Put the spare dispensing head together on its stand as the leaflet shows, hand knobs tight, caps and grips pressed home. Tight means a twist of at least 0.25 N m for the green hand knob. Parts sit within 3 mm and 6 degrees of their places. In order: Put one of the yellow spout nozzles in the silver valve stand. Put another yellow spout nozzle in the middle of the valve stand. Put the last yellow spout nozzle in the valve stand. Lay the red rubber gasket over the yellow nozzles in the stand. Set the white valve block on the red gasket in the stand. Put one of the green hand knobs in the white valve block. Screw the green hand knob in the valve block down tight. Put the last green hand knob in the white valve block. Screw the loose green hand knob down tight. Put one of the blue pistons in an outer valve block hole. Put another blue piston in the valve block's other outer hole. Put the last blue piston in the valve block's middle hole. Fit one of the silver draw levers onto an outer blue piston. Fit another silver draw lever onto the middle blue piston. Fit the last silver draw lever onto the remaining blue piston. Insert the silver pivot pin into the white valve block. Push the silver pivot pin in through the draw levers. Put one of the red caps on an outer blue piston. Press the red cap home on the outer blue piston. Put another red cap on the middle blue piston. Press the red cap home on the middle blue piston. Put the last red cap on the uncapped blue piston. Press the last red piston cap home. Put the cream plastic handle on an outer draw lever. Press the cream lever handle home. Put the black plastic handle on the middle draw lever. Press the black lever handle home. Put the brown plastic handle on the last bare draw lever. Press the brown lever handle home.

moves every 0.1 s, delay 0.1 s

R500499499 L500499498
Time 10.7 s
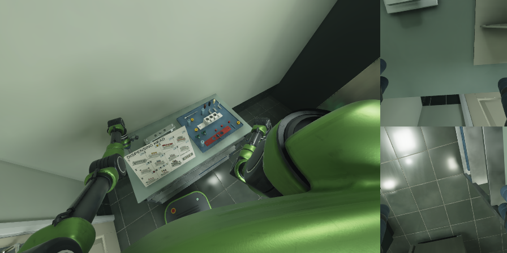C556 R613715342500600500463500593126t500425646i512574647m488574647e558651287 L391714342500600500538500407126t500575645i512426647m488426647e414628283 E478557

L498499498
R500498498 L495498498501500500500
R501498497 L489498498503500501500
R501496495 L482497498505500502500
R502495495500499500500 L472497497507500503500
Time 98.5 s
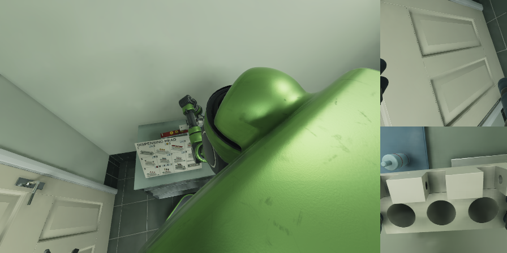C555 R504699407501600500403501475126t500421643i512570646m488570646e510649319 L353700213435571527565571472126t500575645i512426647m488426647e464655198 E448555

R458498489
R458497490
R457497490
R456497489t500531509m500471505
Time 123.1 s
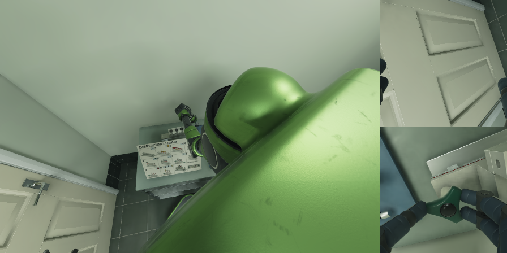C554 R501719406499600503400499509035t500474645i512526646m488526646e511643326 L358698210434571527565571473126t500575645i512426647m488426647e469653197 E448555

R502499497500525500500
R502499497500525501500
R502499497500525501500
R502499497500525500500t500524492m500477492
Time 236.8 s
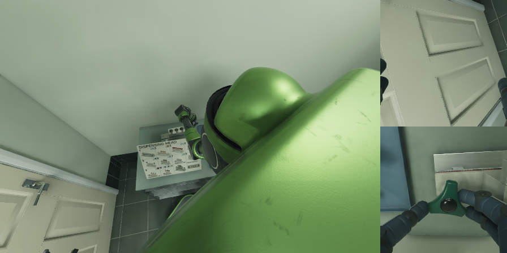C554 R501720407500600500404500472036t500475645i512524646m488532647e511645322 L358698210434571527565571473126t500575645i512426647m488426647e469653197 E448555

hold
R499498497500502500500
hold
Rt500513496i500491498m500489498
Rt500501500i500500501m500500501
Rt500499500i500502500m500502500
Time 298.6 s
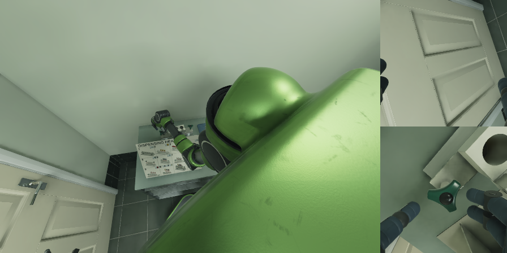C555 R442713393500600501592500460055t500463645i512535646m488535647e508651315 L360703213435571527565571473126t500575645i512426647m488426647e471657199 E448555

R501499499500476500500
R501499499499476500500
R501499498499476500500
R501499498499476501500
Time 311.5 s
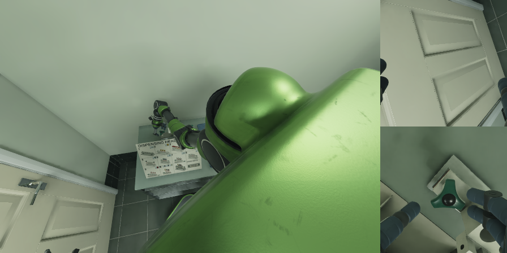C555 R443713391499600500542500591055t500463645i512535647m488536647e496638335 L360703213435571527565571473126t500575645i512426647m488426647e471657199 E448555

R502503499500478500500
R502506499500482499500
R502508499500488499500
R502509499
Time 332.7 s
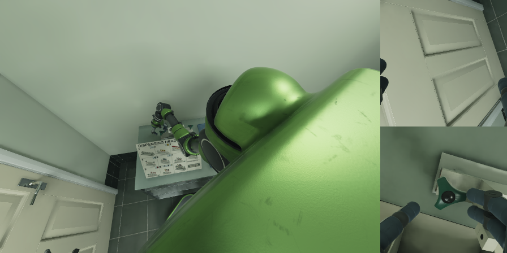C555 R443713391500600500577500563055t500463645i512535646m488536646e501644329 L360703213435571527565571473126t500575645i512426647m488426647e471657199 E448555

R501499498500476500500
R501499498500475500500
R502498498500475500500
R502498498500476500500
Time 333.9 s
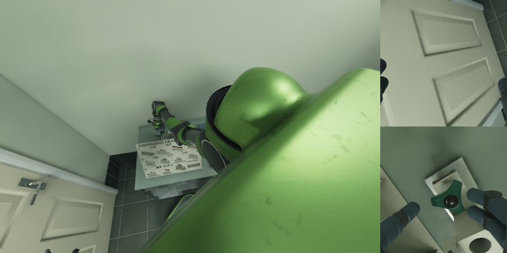C555 R444716390500600500520500598055t500463645i512535646m488536646e493634338 L360703213435571527565571473126t500575645i512426647m488426647e471657199 E448555

R501509499
hold
hold
hold
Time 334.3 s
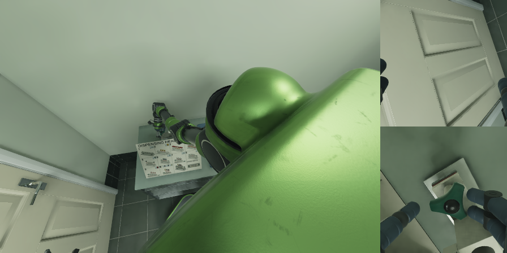C555 R444718390500600500519500598055t500463645i512535646m488536646e492633339 L360703213435571527565571473126t500575645i512426647m488426647e471657199 E448555

R501500498t500504500i500496500m500496500
Rt500505500i500495500m500495500
hold
Rt500505500i500495500m500501500
Rt500505500i500495500m500501500
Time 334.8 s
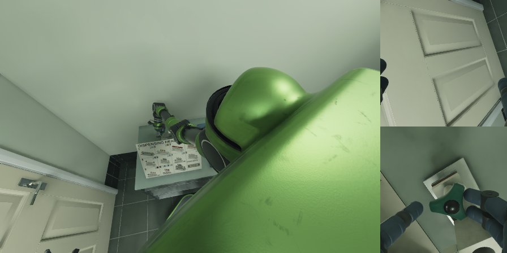C555 R444718390500600500519500598048t500468645i512531647m488534646e492633339 L360702213435571527565571473126t500575645i512426647m488426647e471656199 E448555

Ri500501500
Rt500504500i500501500
Rt500504500
Rt500504500
Rt500504500
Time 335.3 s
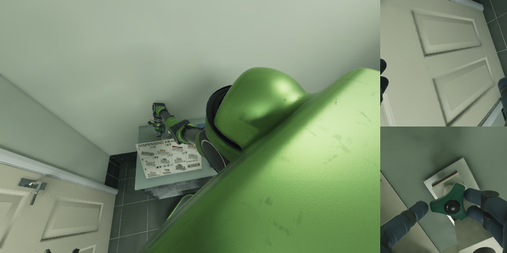C555 R444719390500600500519500598042t500474645i512532647m488536646e492633339 L360702213435571527565571473126t500575645i512426647m488426647e471657199 E448555

Rt500504500
Rt500504500
Rt500502500i500497500m500498500
Rt500507497i500493498m500493499
Rt500512495i500488497m500488498
Rt500514495i500487497m500487498
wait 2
R500498499500503500500
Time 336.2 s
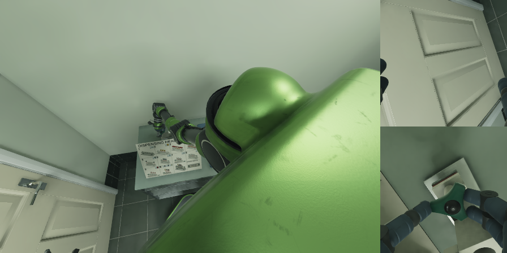C555 R444719390500600500519500598037t500478645i512530646m488534646e492633339 L360702213435571527565571473126t500575645i512426647m488426647e471657199 E448555

R500498499500506500500
R500498500500513500500
R500498500500519500500
R500498500500523500500
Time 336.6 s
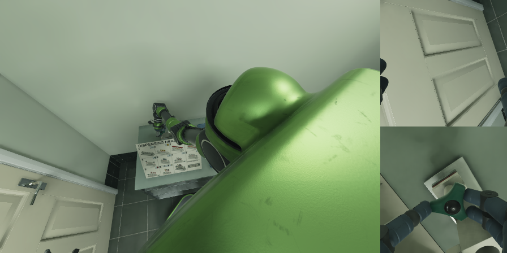C555 R444719390500600500530500595037t500478645i512530646m488534646e494635338 L360702213435571527565571473126t500575645i512426647m488426647e471657199 E448555

R500498500500525500500
R500498500500525500500
R500498500500525501500
R500498500500525501500
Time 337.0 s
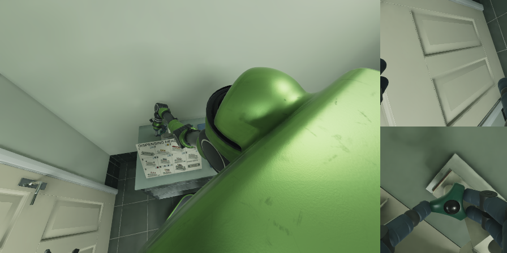C555 R443719390500600500555500583037t500478645i512530646m488533646e497639334 L360703213435571527565571473126t500575645i512426647m488426647e471657199 E448555

R501498500500526501500
R501498500500526500500
R501498500500526500500
R501498500501526500500
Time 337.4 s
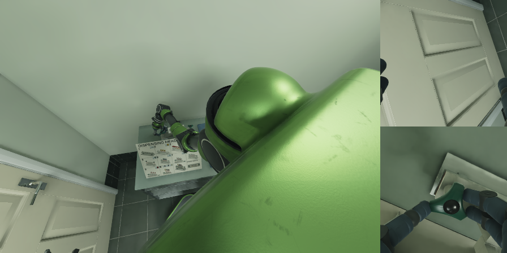C555 R443719390500600499577500564037t500477645i512529646m488533646e501642330 L360703213435571527565571473126t500575645i512426647m488426647e472656199 E448555

R501499500501526500500
R502499500501526500500
R502499500500525500500
R502498500500525500500
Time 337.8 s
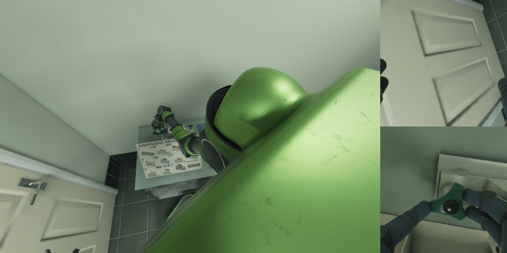C555 R442719391500600500592500540037t500477645i512529646m488533646e503646325 L360703213435571527565571473126t500575645i512426647m488426647e472656199 E448555

R502498500500525500500
R503498499500526500500
R503498499500526500500
R503499499500526500500i500491498m500491498
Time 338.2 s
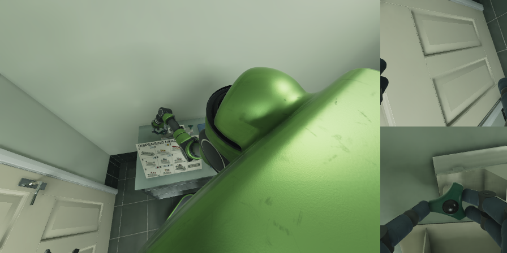C555 R442718391500600500599500513037t500476645i512528646m488532646e506648321 L360703212435571527565571473126t500575645i512426647m488426647e472656199 E448555

R503499499501526500500
R504499499501525499500
R504498499500525499500
R504498498500525499500
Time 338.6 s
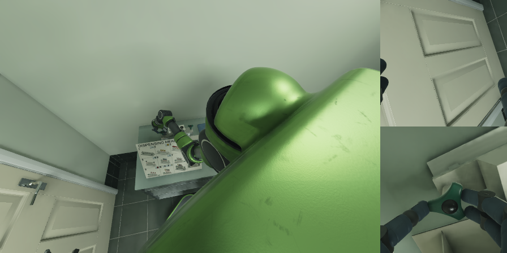C555 R442718392500600500599500484037t500475645i512527646m488532646e507650317 L360703212435571527565571473126t500575645i512426647m488426647e472656199 E448555

R504498498500526500500
R504498497500526500500t500517494i500494498
R504498497500526500500
R505499497500525499500
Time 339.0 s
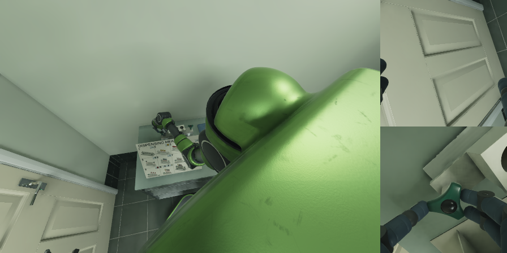C555 R439721389499600500590501456037t500474645i512527646m488531646e504654310 L355706210435571528565571472126t500575645i512426647m488426647e466659195 E448555

R505499497500525499500
R505499497500520499500i500495499
R505498498500515499500m500494499
hold
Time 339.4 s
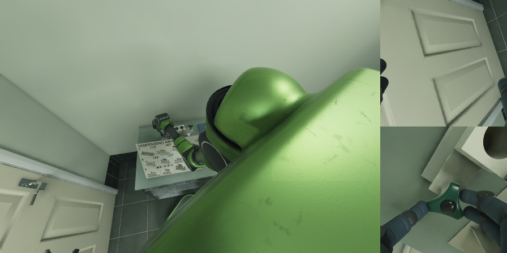C555 R439721389499600500577500436037t500474646i512526646m488531646e504655308 L355706210435571528565571472126t500575645i512426647m488426647e467660195 E448555

hold
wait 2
Rt500514496i500497500m500495499
Rt500505499i500499500m500498500
Rt500499500i500501500m500501500
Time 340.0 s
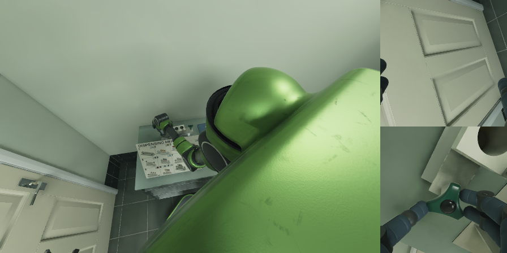C555 R439721389500600500575500434038t500473646i512527646m488531646e504655308 L355706210435571528565571472126t500575645i512426647m488426647e467659195 E448555

Rt500498500i500502500m500503500
Rt500498499i500504500m500504500
Rt500499499i500505500m500505500
Rt500494499i500507500m500505500
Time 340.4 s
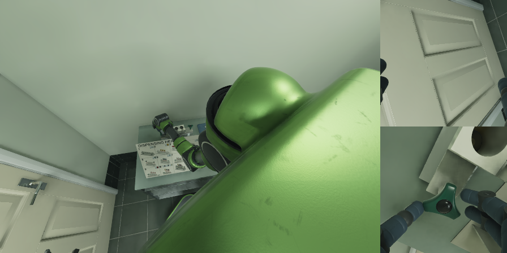C555 R443718392500600500575500434047t500467646i512529646m488534646e508652312 L360703213435571527565571473126t500575645i512426647m488426647e471657199 E448555

Rm500502500
hold
Rt500499500
hold
R501495499t500501500
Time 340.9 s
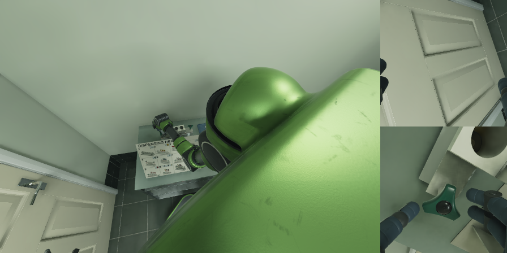C555 R443718392500600500575500434055t500463645i512535646m488536646e508652312 L360703213435571527565571473126t500575645i512426647m488426647e471657199 E448555

R501491499
R501488499
R501487498
R500488499500494500500
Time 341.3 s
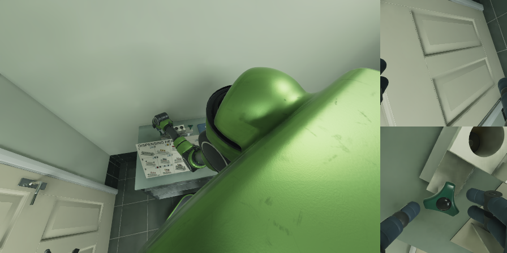C555 R443715392500600500575500434055t500463645i512535646m488536646e508652312 L360703213435571527565571473126t500575645i512426647m488426647e471657199 E448555

R499490499500488500500
R499493500500481500500
R499495499500478501500
R500498498500476501500
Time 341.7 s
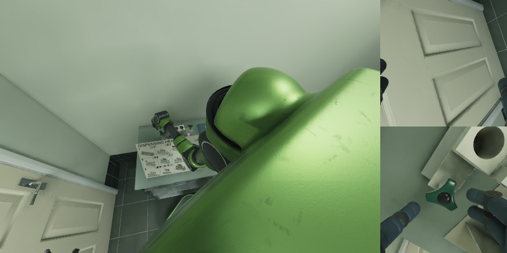C555 R443713392500600500585500448055t500463645i512535646m488536646e508652313 L360703213435571527565571473126t500575645i512426647m488426647e471657199 E448555

R500499497500476501500
R500499498500476500500
R500499498500476500500
R500499498500476500500
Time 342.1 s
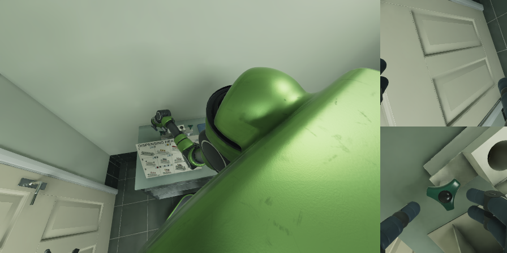C555 R443713392500600500596500473055t500463645i512535646m488536646e508651315 L360703213435571527565571473126t500575645i512426647m488426647e471657199 E448555

R500499499500476500500
R500499499500476500500
R501499499500476500500
R501499498500476500500
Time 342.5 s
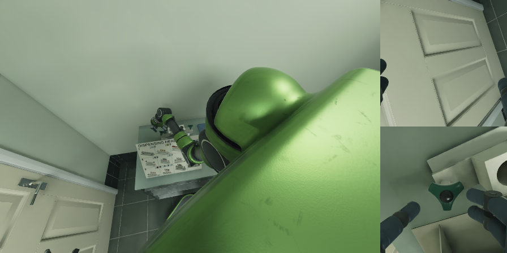C555 R442713391500600501600500500055t500463645i512535646m488536646e507649319 L360703213435571527565571473126t500575645i512426647m488426647e471657199 E448555

R501499497499476500500
R501500497499476500500
R501499498499476500500
R501500499500476501500
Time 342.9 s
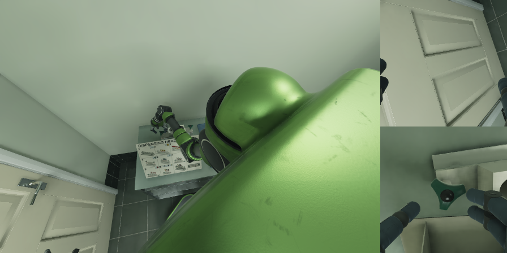C555 R443713391500600500596500527055t500463645i512535646m488536646e505647322 L360703213435571527565571473126t500575645i512426647m488426647e471657199 E448555

R501499499500476501500
R501499498500476500500
R501499498500476500500
R501498499500476500500
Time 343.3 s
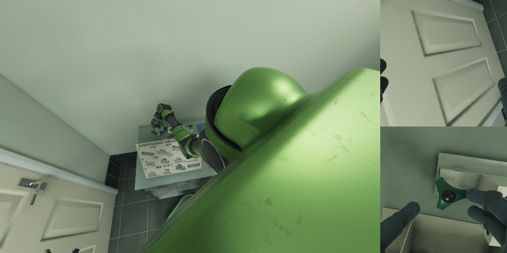C555 R443713391500600500585500552055t500463645i512535646m488536646e503645326 L360702213435571527565571473126t500575645i512426647m488426647e471657199 E448555

R502499498500476500500
R502499498499476500500
R502499498499476500500
R501499499500476500500
